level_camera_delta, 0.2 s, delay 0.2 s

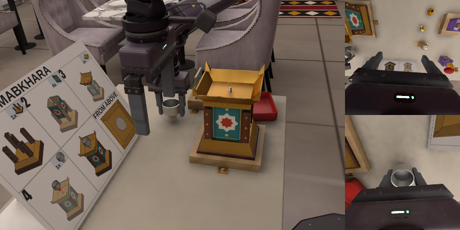R -40 500 831, 1 100 3, -96 0 29, 54. L -47 275 472, 0 100 0, -33 0 -95, 110. Camera 1296, -4 53 85, 100 8 0

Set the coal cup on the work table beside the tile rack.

R500504500500500500494 L500500500500500500500
